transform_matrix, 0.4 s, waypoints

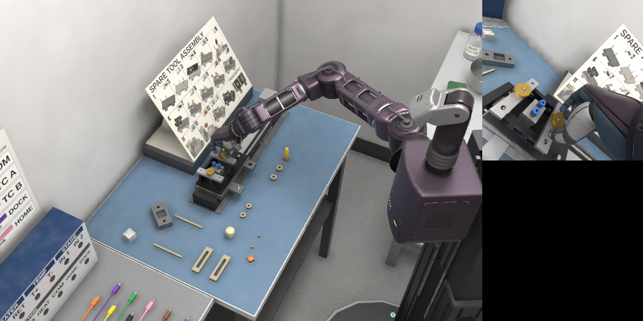R 551 -397 985, -1 0 -100, 87 -49 -1, 21, tips 12 16 105, 13 62 105, 5 36 62, -9 33 55, -18 32 50. Base. Camera 513 865 2391, -1 -66 -75, -100 3 -2
matrix: 0.489 0.872 -0.006 0.551 0.872 -0.489 0.003 -0.397 0.000 -0.006 -1.000 0.985; gripper: 0.021; thumb: 0.012 0.016 0.105; index: 0.013 0.062 0.105; middle: 0.005 0.036 0.062; ring: -0.009 0.033 0.055; little: -0.018 0.032 0.050
base: 0.000 0.000 0.000

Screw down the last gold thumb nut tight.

matrix: -0.073 0.997 -0.012 0.549 0.997 0.073 -0.001 -0.397 0.000 -0.012 -1.000 0.980; middle: 0.005 0.037 0.062; ring: -0.009 0.034 0.056
